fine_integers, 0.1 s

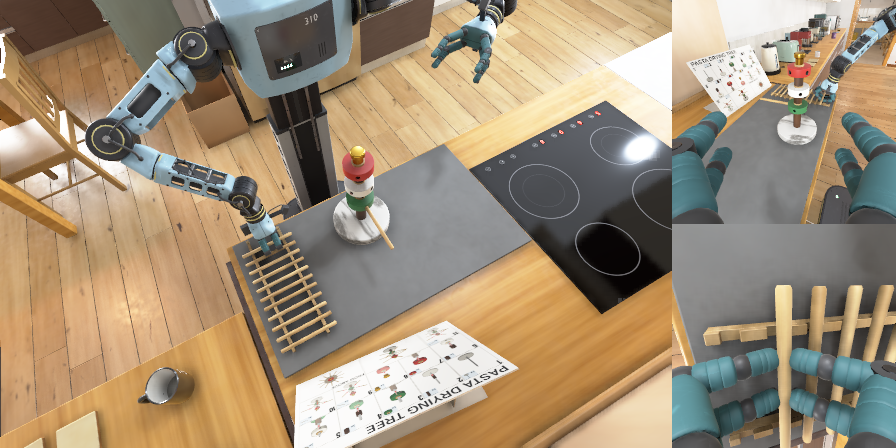R 378 -285 18, 28 0 -96, 96 1 28, 5, tips 19 -10 108, 19 11 108, -19 11 108, -19 -10 108. L 320 331 347, 41 -87 -27, -91 -42 -4, 100, tips 19 58 131, 19 -58 131, -19 -58 131, -19 58 131. Base. Camera 886 -229 939, -46 14 -88, 44 89 -9
37798,-28493,1755,20537,20814,3017,499,1857,-1022,10779,1857,1098,10757,-1857,1104,10758,-1857,-1017,10768,32019,33133,34707,17511,-11554,13655,9959,1887,5787,13108,1857,-5792,13129,-1857,-5789,13130,-1857,5753,13120,0,0,0

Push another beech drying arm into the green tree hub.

40329,-26111,5418,20846,20705,3144,0,1857,-636,10523,1857,521,10396,-1857,528,10396,-1857,-443,10410,32012,33156,34702,17511,-11552,13655,9987,1881,5800,13105,1857,-5816,13123,-1857,-5819,13123,-1857,5784,13113,-7,12,1
